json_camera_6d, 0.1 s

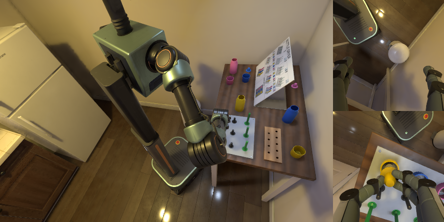R 311 162 956, 23 60 77, -11 -77 63, 11, tips 0 -14 145, 12 14 146, -12 14 146. L 3 -299 1325, 23 60 77, -21 -74 64, 126, tips 0 75 145, 12 -74 147, -12 -74 147. Base. Camera 994, -23 -60 -77
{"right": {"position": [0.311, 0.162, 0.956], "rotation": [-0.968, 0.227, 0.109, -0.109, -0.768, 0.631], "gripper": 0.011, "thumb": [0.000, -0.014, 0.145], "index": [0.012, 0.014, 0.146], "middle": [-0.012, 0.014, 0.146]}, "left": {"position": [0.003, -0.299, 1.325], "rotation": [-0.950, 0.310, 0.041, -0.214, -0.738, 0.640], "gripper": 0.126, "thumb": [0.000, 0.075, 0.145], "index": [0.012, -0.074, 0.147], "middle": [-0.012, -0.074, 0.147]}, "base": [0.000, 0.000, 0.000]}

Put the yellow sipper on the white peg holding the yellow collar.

{"right": {"position": [0.313, 0.165, 0.959], "rotation": [-0.968, 0.227, 0.109, -0.109, -0.768, 0.631], "gripper": 0.000, "thumb": [0.000, -0.004, 0.142], "index": [0.012, 0.007, 0.144], "middle": [-0.012, 0.007, 0.144]}, "left": {"position": [0.003, -0.299, 1.325], "rotation": [-0.950, 0.310, 0.041, -0.213, -0.738, 0.640], "gripper": 0.126, "thumb": [0.000, 0.075, 0.145], "index": [0.012, -0.074, 0.147], "middle": [-0.012, -0.074, 0.147]}, "base": [0.000, 0.000, 0.000]}
